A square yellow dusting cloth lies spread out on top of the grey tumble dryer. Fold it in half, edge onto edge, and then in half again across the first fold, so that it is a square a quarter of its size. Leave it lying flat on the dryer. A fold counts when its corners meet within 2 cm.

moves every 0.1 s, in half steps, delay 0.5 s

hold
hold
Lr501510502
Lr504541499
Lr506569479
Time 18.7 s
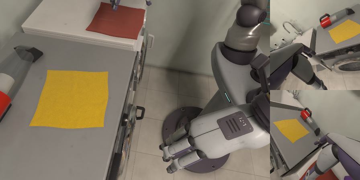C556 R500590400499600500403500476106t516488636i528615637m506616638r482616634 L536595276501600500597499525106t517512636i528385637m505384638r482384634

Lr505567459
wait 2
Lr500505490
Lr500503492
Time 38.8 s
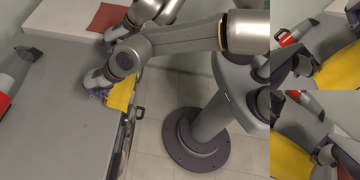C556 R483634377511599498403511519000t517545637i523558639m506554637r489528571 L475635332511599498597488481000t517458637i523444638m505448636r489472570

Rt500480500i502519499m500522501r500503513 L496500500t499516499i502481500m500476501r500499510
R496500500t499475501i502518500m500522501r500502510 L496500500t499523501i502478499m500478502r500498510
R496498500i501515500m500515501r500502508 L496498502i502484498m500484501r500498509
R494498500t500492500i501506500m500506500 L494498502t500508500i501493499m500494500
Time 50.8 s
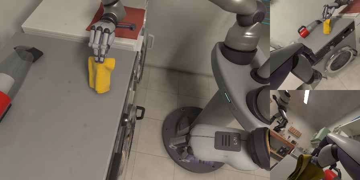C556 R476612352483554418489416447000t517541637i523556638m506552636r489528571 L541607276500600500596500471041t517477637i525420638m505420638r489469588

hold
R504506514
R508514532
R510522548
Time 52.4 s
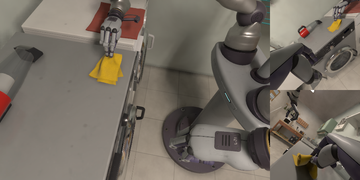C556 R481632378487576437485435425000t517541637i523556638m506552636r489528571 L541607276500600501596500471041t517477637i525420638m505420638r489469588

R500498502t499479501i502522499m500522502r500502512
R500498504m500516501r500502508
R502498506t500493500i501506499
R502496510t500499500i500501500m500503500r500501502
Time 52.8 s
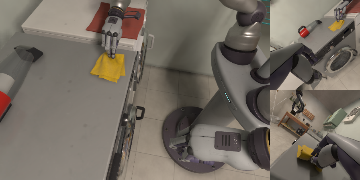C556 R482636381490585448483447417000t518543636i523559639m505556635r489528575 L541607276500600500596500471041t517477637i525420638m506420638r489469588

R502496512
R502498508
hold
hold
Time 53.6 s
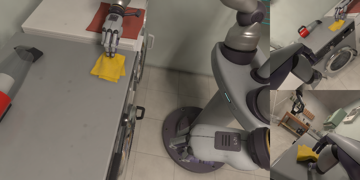C556 R483635384489585448483447417041t517523637i525580638m505580637r489530588 L541607276500600500596500471041t517477637i525420638m506420638r489469588

R489462436532500494500
R487474428534500494500
R489490430534500494500
R491498436532500494500
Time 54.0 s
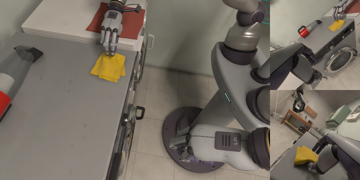C556 R482630381492591459482458411041t517523637i525580638m505580637r489530588 L540607276500600500596500471041t517477637i525420638m506420638r489469588

R492504450528500494500
R494506462524500496500
R496504482514500498500
R498502494506500500500
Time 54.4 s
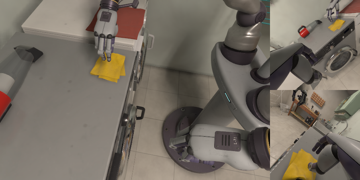C556 R480624368497598483481483403041t517523637i525580638m505580637r489530588 L541607276500600500596500471041t517477637i525420638m506420638r489469588

hold
hold
R504498516488500502500t500502500i500498500m500498500
R506496534478498504500t500504500m500499500r500500499
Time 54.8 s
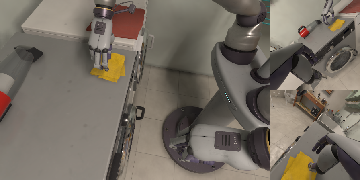C556 R479625360500600499481499402041t517523637i525580638m505580637r489530588 L541607276500600500596500471041t517477637i525420638m506420638r489469588

R508496552470496504500t500510498i500495499m500496499r500499496
R511498558466496504500t500501500i500499500m500499500r500501500
R513500568462496506500t500497500r500500501
R513504566462496506500
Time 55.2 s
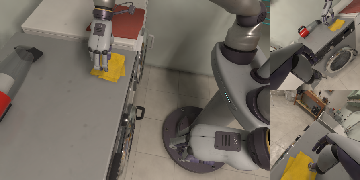C556 R479625361500600497481497402040t517524637i525580638m506580637r489530588 L541607276500600501596500471041t517477637i525420638m505420638r489469588

R511510566464496504500r500500501
R511514564464496504500
R509522554464496506500
R508528544464496506500
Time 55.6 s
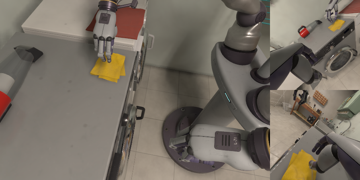C556 R481624371497597477484477404032t517529636i525577638m505578637r489531587 L541607276500600501596500471041t517477637i525420638m505420638r489469588

R506528528468496504500
R502524512474496504500
R500516504484498502500
hold
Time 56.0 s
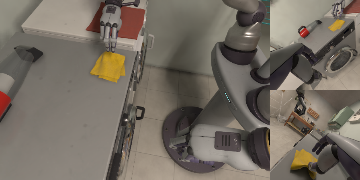C556 R483627384493586449489449415036t517525636i525577638m505578637r489531588 L541607276500600501596500471041t517477637i525420638m506420638r489469588

hold
hold
R500510488
R498516476
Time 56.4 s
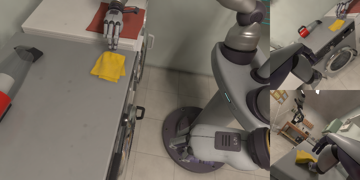C556 R484631388492575434492434426036t517525636i525577638m505578637r489531588 L541607276500600501596500471041t517477637i525420638m506420638r489469588

R498518468
R498514470
R498510482
hold
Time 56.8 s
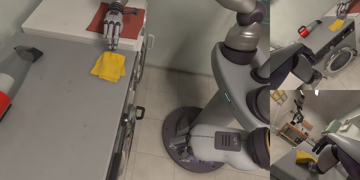C556 R484631387492574433492433426036t517525636i525577638m506578637r489531588 L541607276500600500596500471041t517477637i525420638m506420638r489469588

R500500498
Rt500502500i500498500m500498500
Rt500504500i500495500m500496500
hold
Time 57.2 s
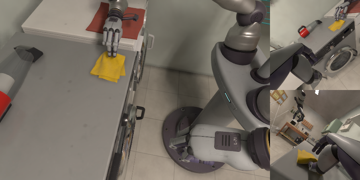C556 R484635381493574433492433426036t517525636i525577638m505578637r489531588 L541607276500600500596500471041t517477637i525420638m505420638r489469588

Rt500503500i500495500m500496500
Rt500503500i500495500m500496500
Ri500495500m500496500
Rt500503500i500495500m500496500
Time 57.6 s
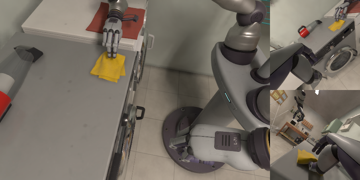C556 R484635381493574433492433426033t517527636i525575638m506576637r489531588 L541607276500600500596500471041t517477637i525420638m505420638r489469588

Rt500503500i500495500m500496500
Rt500503500i500495500m500496500
Rt500503500i500495500m500496500
Rt499503500i500495500m500496500
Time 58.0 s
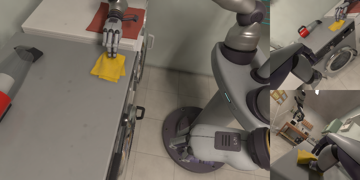C556 R484635381493574433492433426024t517530636i524570638m506571637r489531588 L541607276500600500596500471041t517477637i525420638m505420638r489469588

Rt499504500i500495500m500496500
Rt500504500i500495500m500496500
Rt500504501i500495500m500496501
Rt500504500i500495499m500496500
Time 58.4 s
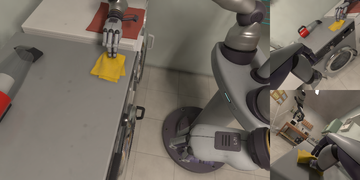C556 R484635381493574433492433426014t517534636i523562638m505566637r489531588 L541607276500600500596500471041t517477637i525420638m506420638r489469588

Rt500505500m500495500
Rt500507500i500497499m500495500
Rm500495500
Rt500504499i500498500m500499500
